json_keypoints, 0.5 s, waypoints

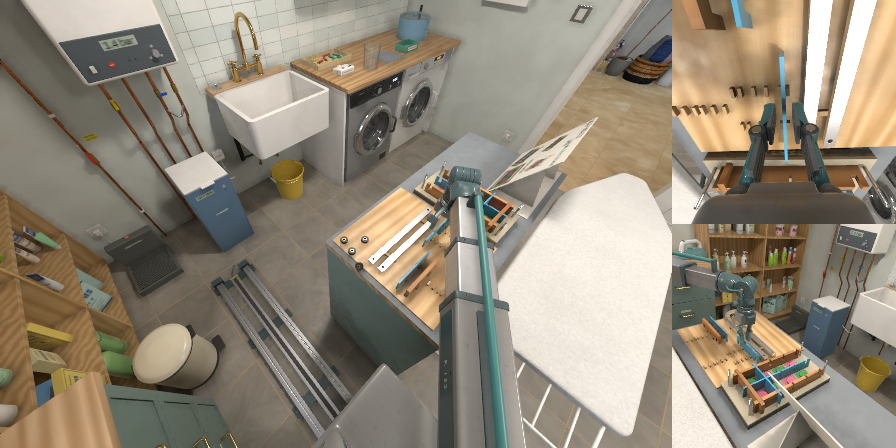R 634 364 913, 0 1 -100, 0 100 1, 20. Base. Camera 6 225 1613, 42 45 -79, 73 -68 0
{"arm": {"points": [634.5, 363.7, 1033.0, 634.4, 344.3, 912.9, 634.3, 384.3, 913.1]}, "base": [0.0, 0.0, 0.000]}

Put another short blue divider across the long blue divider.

{"arm": {"points": [634.7, 364.0, 1010.1, 634.6, 344.7, 890.0, 634.5, 384.6, 890.2]}}
